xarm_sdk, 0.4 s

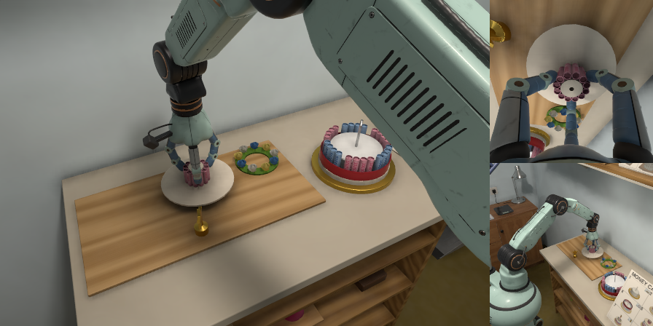R 590 -47 64, 1 0 -100, 87 -50 1, 50, tips 0 -33 147, 29 17 147, -29 17 147. Base. Camera 70 250 552, 59 -50 -63, -66 -75 -3
arm.set_servo_cartesian([589.6, -47.3, 63.7, 179.6, -0.1, 60.1])
arm.set_gripper_position(301)
arm.move_thumb(0.0, -32.7, 147.2)
arm.move_index(28.9, 16.9, 147.2)
arm.move_middle(-28.9, 16.7, 147.1)
base.move(0.0, 0.0, 0.0)

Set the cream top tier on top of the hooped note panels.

arm.set_servo_cartesian([586.8, -52.4, 75.0, 179.6, -0.1, 60.1])
arm.set_gripper_position(203)
arm.move_thumb(0.0, -24.9, 143.5)
arm.move_index(17.9, 10.9, 142.5)
arm.move_middle(-18.2, 10.6, 142.5)
